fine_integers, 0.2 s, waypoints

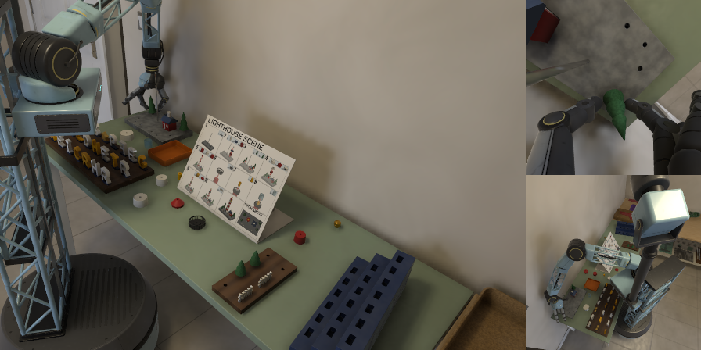R 344 678 65, -4 2 -100, -94 35 4, 38, tips 0 -31 176, 30 125 157, 0 30 178, -30 123 159. Base. Camera 331 -1312 951, 24 81 -54, 97 -24 8
34441,67825,6472,17815,-25580,-580,3770,0,-3145,17571,3034,12471,15676,0,2955,17815,-3034,12279,15876,0,0,0

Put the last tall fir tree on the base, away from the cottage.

34536,68214,6472,17821,-25595,-438,3815,0,-3133,17559,3034,12461,15684,0,2996,17809,-3034,12505,15664,6,0,-1
